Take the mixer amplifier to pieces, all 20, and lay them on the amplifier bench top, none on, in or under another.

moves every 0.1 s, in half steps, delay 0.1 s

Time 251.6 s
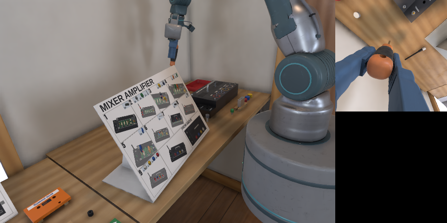C526 R495558515478597504475499403031e561461440

R398538476507556510500
R408548479507554510500
R417558483508552509500
R436566486506542508500
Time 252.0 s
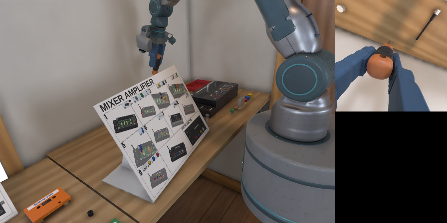C526 R474568511477596518438500421031e549466439

R455568488505528506500
R476558493504514504500
R490544496
R499530499
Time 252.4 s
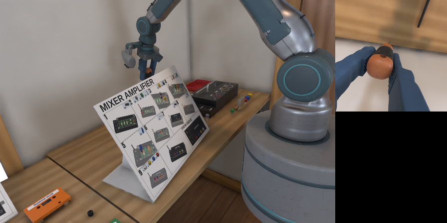C526 R465581509478594526425500434031e542471440

R504522498500500500506
R516522485498500499500
R525522471497500497500
R533528462494500495500
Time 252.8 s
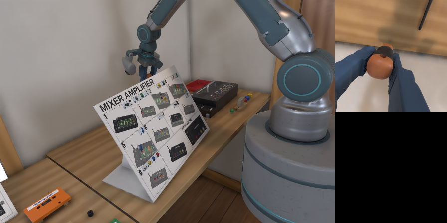C526 R467586507478594526425500434031e542471440

R533534460491500492500
R533538462488500492500
R534538464488500489500
R532536467488500489500
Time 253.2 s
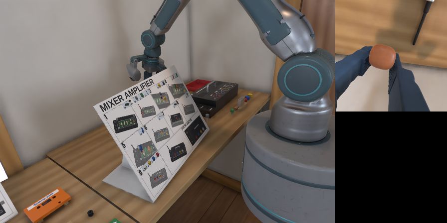C526 R473594499482596520425500434032e542471440

R528538468489500491500
R525542471488500489500
R527546473486500488500
R523546477486500488500
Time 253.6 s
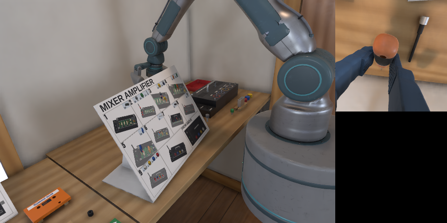C526 R479603493489599512425500434032e539474442

R520546480488500489500
R515546483488500489500
R513546485488500489500
R511538488491500492500
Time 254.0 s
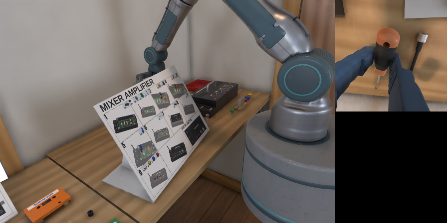C526 R482613489497600503425500434032e534480446

R507530492495500496500
R502518494
R501510496498500499514
R501502498498500499513
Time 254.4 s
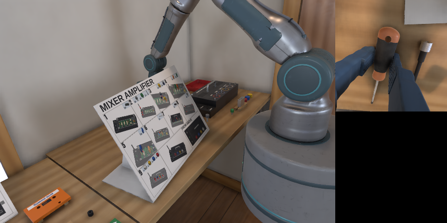C526 R483619488500600501425500434032e532483447

hold
R501500498
hold
hold
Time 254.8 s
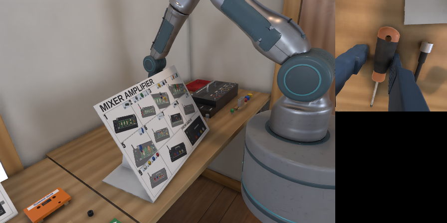C526 R483620488500600500425500434045e532483448

hold
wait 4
R502496501
hold
hold
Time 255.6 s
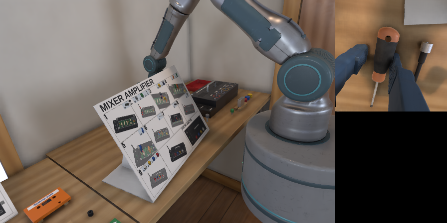C526 R483620488500600500425500434045e532483448

hold
hold
hold
hold
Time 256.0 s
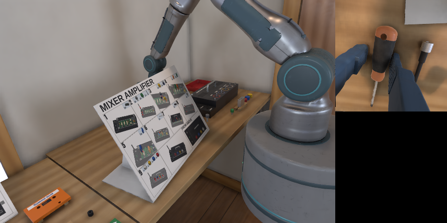C526 R483619488500600500425500434045e532483448

R500484497
R498464496500500500481
R500438494
R506418500
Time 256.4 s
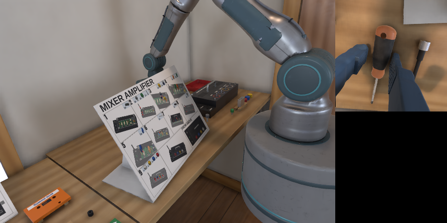C526 R483615488500600500425500434043e534479445

R522404511
R541402523
R560412532
R572426539
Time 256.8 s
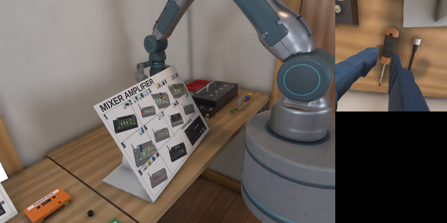C526 R489595491500600500425500434026e546469441

R582440546
R587450550500498500500
R590462552500484500500
R591472551501466499500
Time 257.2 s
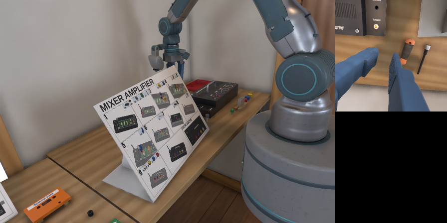C526 R506583501499600500426499433026e558463441

R589482552501446499500
R586486549501434499500
R579492542500430497500
R570498538501430497500
